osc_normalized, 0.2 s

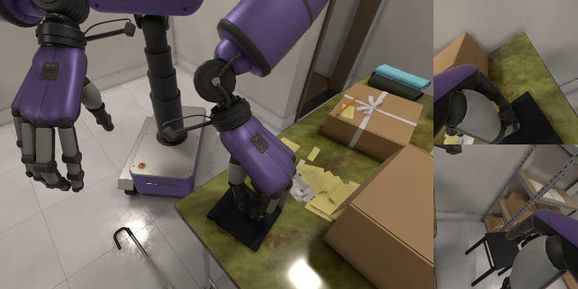R 751 36 914, 0 0 -100, 100 0 0, 168, tips 26 -19 216, 37 182 218, 7 183 219, -22 184 213, -49 181 180. L 805 449 801, 0 0 -100, -55 -84 0, 0, tips 37 -70 217, 36 -92 216, 10 -76 130, -17 -71 117, -37 -68 105. Camera 1140 381 1355, -71 -5 -71, -9 100 1

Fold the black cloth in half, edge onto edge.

[0.000, -0.004, 0.002, 0.000, 0.000, 0.000, -1.00, 0.000, 0.000, 0.000, 0.000, 0.000, 0.000, 0.000, 0.000, 0.000, 0.000, 0.000, 0.000, 0.000, 0.000, 0.000, 0.008, 0.015, 0.001, 0.000, 0.000, 0.000, 1.00, 0.000, 0.000, 0.000, 0.000, 0.000, 0.000, 0.000, 0.000, 0.000, 0.000, 0.000, 0.000, 0.000, 0.000, 0.000]
